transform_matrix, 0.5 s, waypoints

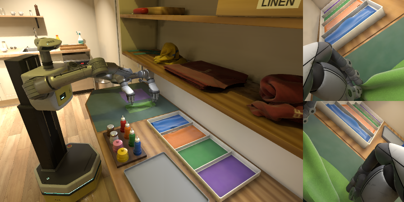R 614 80 55, 7 -8 -99, 64 -76 11, 0, tips 22 47 87, 19 52 134, 7 47 80, -11 44 71. L 789 147 53, 1 -2 -100, -54 84 -2, 0, tips 18 -45 133, 26 -59 135, 7 -57 134, -11 -46 60. Base. Camera 796 -1111 699, -2 89 -46, 100 3 2
right matrix: 0.761 0.645 0.068 0.614 0.648 -0.757 -0.081 0.080 -0.001 0.105 -0.994 0.055; gripper: 0.000; thumb: 0.022 0.047 0.087; index: 0.019 0.052 0.134; middle: 0.007 0.047 0.080; ring: -0.011 0.044 0.071
left matrix: -0.844 -0.536 0.010 0.789 -0.536 0.844 -0.016 0.147 0.000 -0.019 -1.000 0.053; gripper: 0.000; thumb: 0.018 -0.045 0.133; index: 0.026 -0.059 0.135; middle: 0.007 -0.057 0.134; ring: -0.011 -0.046 0.060
base: 0.000 0.000 0.000

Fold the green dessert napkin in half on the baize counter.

right matrix: 0.586 0.802 0.113 0.627 0.810 -0.580 -0.084 0.075 -0.002 0.141 -0.990 0.052; thumb: 0.023 0.048 0.087; index: 0.019 0.051 0.135; middle: 0.007 0.047 0.081; ring: -0.011 0.043 0.071
left thumb: 0.019 -0.057 0.128; index: 0.024 -0.051 0.132; middle: 0.006 -0.052 0.131; ring: -0.011 -0.046 0.061
